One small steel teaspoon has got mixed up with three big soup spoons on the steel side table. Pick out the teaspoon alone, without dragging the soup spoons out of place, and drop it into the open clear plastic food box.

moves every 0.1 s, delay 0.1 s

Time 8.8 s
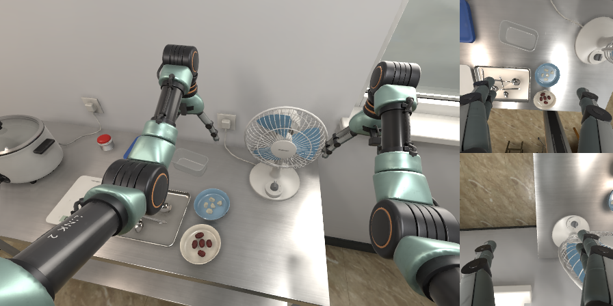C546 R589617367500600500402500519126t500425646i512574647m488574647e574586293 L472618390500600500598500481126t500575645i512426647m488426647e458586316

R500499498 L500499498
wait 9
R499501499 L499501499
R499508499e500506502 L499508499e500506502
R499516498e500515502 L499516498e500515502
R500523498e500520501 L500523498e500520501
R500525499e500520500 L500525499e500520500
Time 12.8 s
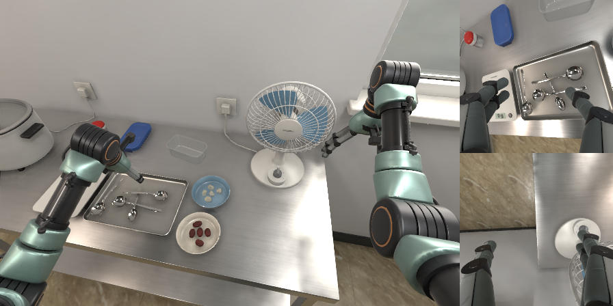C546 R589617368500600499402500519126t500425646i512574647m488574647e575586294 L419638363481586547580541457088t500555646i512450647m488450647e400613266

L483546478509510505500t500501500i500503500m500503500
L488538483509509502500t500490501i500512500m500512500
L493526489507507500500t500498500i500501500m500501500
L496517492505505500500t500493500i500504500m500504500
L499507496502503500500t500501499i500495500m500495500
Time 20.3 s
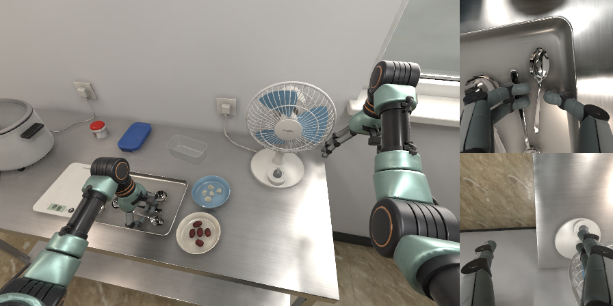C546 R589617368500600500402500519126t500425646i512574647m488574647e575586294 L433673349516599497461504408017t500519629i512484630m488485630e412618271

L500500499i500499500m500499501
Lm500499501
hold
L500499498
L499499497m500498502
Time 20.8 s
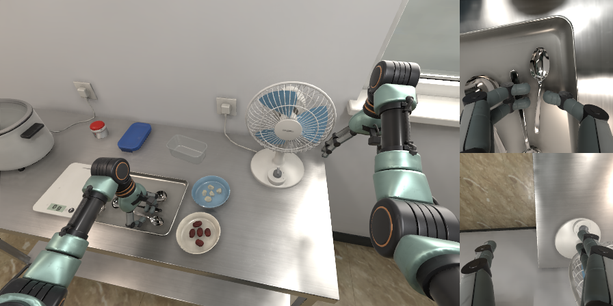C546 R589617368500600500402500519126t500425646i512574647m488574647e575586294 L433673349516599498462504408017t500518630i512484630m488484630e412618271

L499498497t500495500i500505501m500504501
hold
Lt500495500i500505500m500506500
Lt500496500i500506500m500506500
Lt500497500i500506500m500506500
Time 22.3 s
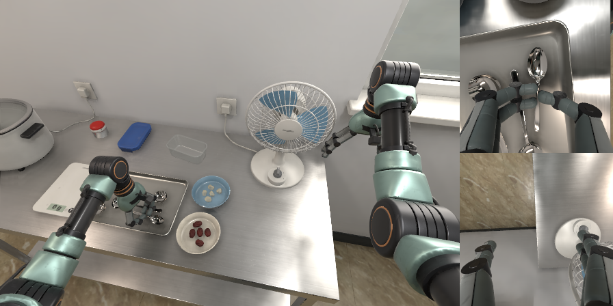C546 R589617368500600500402500519126t500425646i512574647m488574647e575586294 L433669348516599498462504408000t500510630i512494631m488494631e411618271

L500479499
L500480499
L500483499
L500488499
hold
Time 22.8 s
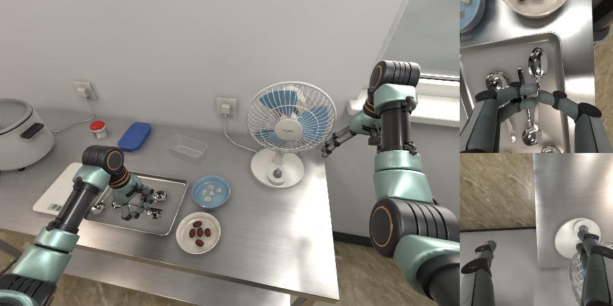C546 R589617368500600500402500519126t500425646i512574647m488574647e575586294 L432660348516599498462504408000t500510630i512494631m488494631e408616272

hold
hold
L502492502502501501500
L504484505505502503500
L507477512507502506500
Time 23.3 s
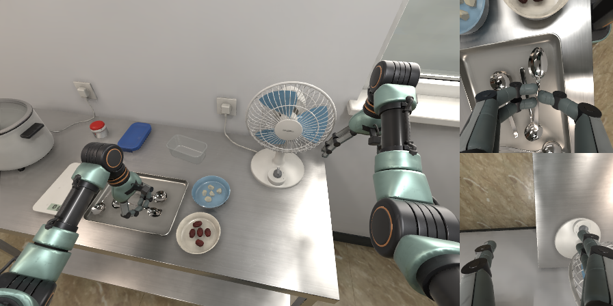C546 R589617368500600500402500519126t500425646i512574647m488574647e575586294 L433657350514599501460506408000t500510630i512494631m488494631e408616273

L510474519509503508500
L514471530512504510500
L518472540514504511500
L521475547514504511500
L523480551513505512500
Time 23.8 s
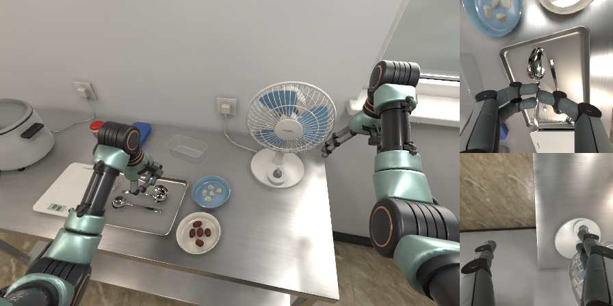C546 R589617368500600500402500519126t500425646i512574647m488574647e575586294 L440644368498598521452518414000t500510630i512494631m488494631e426617284

L524486553513505512500t500495497i500503498m500503499
L524491553513504512500
L523496553513504513500
L523499555514504514500
L522504551514504513500
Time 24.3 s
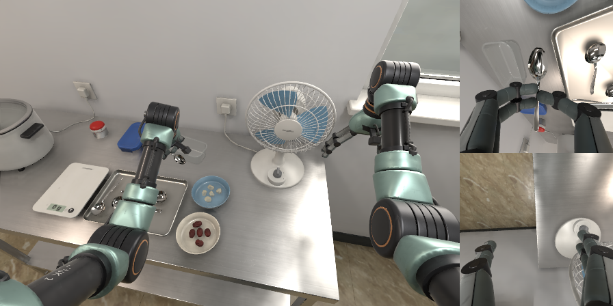C546 R589617367500600500402500519126t500425646i512574647m488574647e574586294 L452640398479588543441524423000t500509630i512494631m488494631e450610297

L521507547513504513500
L517510539508505510500
L513511532504504506500
L508510521502503503500
L505508512501503501500
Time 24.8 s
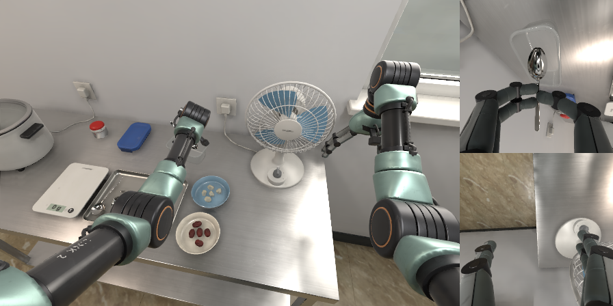C546 R588617367500600500402500519126t500425646i512574647m488574647e574586293 L460644418469578554432522430000t500509629i512494631m488494631e460597308

L501505504
hold
hold
hold
hold
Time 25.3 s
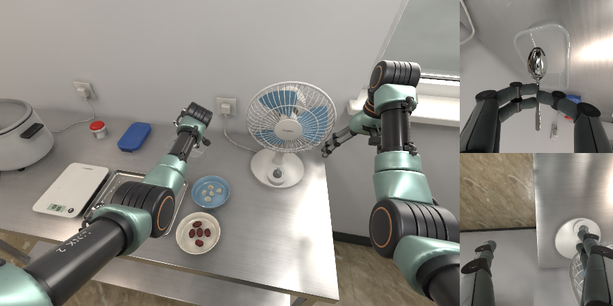C546 R588617367500600500402500519126t500425646i512574647m488574647e574586294 L460646420470578555431523431000t500509629i512495631m488494631e460595310

L500499498
L500502498
L501509498
L502515498
L502518498
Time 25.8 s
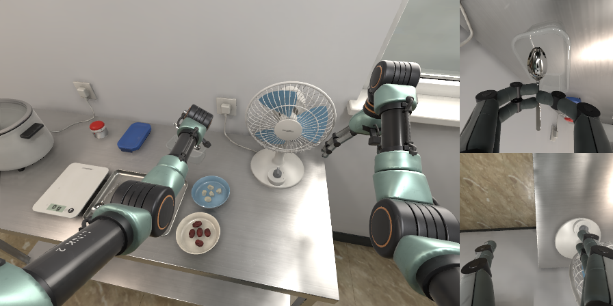C546 R589617367500600500402500519126t500425646i512574647m488574647e574586294 L461650420470578555431522431000t500508629i512495630m488494631e460595310

L501516498
L500512498
L499507497t500499499i500501499m500501499
Lt500501500i500500501m500501500
Lt500502500i500498500m500498500
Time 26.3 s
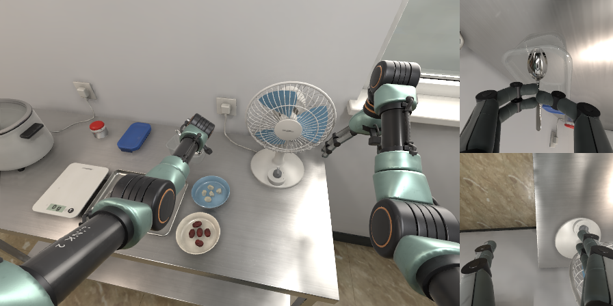C546 R588617367500600500402500519126t500425646i512574647m488574647e574586293 L461656420470578555431523431000t500508629i512495630m488495631e460592311

Lt500503500i500497500m500497500
Lt500504500i500495500m500495500
Lt500509501i500491500m500491500
Lt500517501i500485500m500485500
Lt500513501
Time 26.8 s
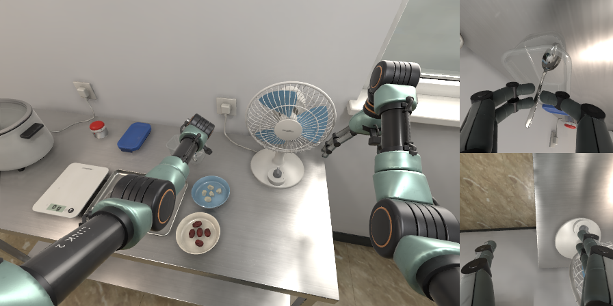C546 R589617367500600500402500519126t500425646i512574647m488574647e574586293 L461656420470578555431523431010t500516630i512488631m488488631e460592311

Lt500506500i500491500
hold
Lt500499499
hold
hold
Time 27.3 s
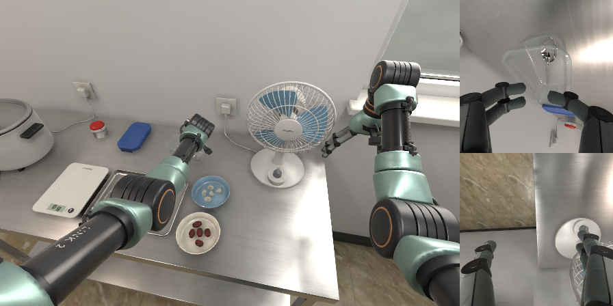C546 R589617367500600500402500519126t500425646i512574647m488574647e574586293 L461656420470578555431523431030t500525629i512477631m488477631e460592311

hold
hold
hold
hold
hold
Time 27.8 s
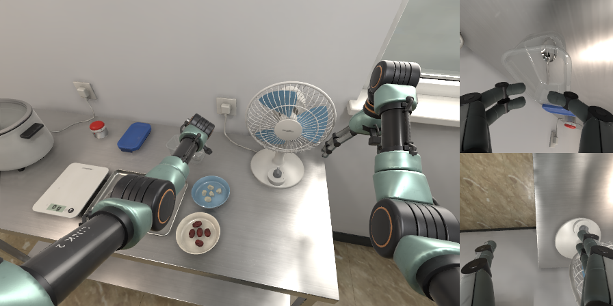C546 R589617367500600500402500519126t500425646i512574647m488574647e574586293 L461656420470578555431523431030t500525629i512477631m488477631e460592311

L499498497
hold
hold
hold
L499493497
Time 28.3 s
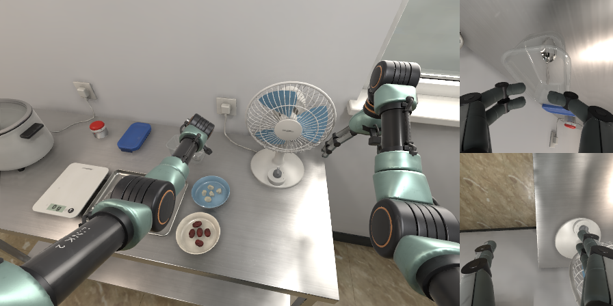C546 R589617367500600500402500519126t500425646i512574647m488574647e574586294 L461656420470578555431523431030t500525629i512477631m488477631e460593311

L500486496
L501478494
L503472492t500504500i500496500m500496500
L505465489t500507500i500493500m500493500
L506460486t500503500i500496500m500496500
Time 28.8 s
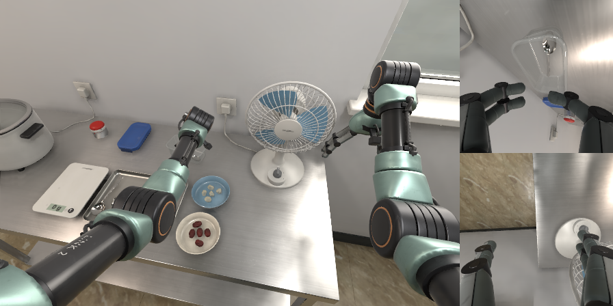C546 R589617367500600499402500519126t500425646i512574647m488574647e574586293 L462647418471578555431523431033t500526629i512475631m488476631e460597308

L508458483t500507503i500490505m500490505
L509460483t500503503i500498500m500498500
L508464484t500506504i500491507m500491507
L507471485t500505505
L505477488t500510511i500489512m500489512
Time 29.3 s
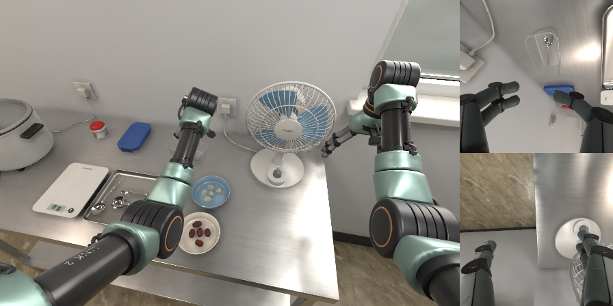C546 R588617367500600499402500519126t500425646i512574647m488574647e574586294 L466625409471578555431523431054t500535634i512464637m488464637e465602302

L504483491t500507510
L502491495
Lt500501502
hold
hold
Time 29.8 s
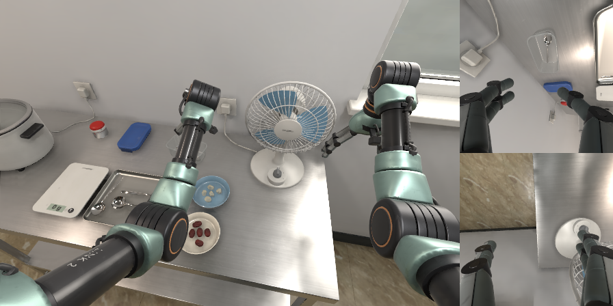C546 R588617367500600500402500519126t500425646i512574647m488574647e574586294 L468621407470578555431523431069t500543644i512456645m488457645e467602302

Lt500501500
hold
L499499499t500501500
L499500500
hold
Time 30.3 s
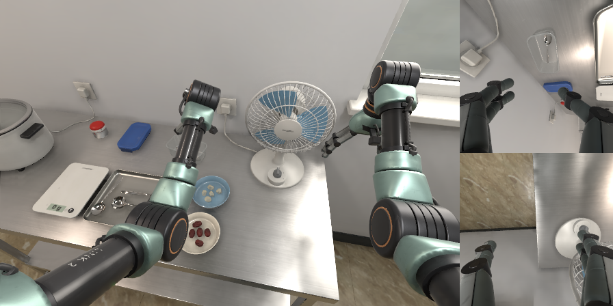C546 R588617367500600500402500519126t500425646i512574647m488574647e574586294 L468621407470578555431523431070t500544644i512457645m488457645e466602302

L500499499
hold
hold
hold
hold
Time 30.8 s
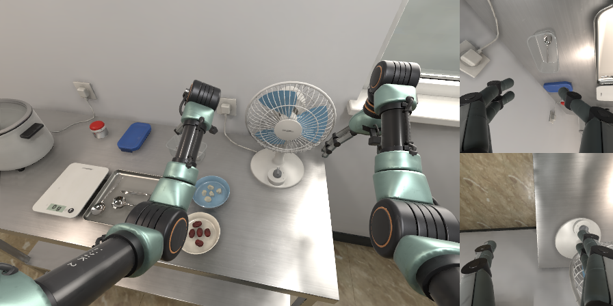C546 R589617367500600500402500519126t500425646i512574647m488574647e574586294 L468621407470578555431523431070t500544644i512457645m488457645e466602302

hold
hold
hold
hold
hold
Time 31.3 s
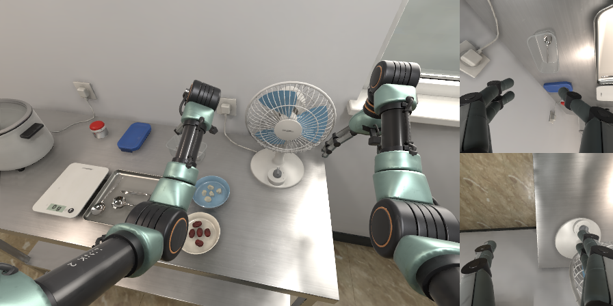C546 R589617367500600500402500519126t500425646i512574647m488574647e574586294 L468621407470578555431523431070t500544644i512457645m488457645e467602302

hold
hold
hold
hold
hold
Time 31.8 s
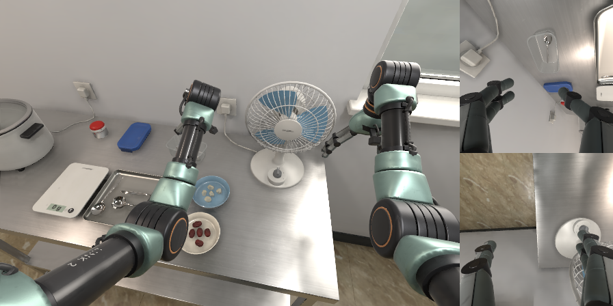C546 R589617367500600500402500519126t500425646i512574647m488574647e574586294 L468621407470578555431523431070t500544644i512457645m488457645e467602302

done
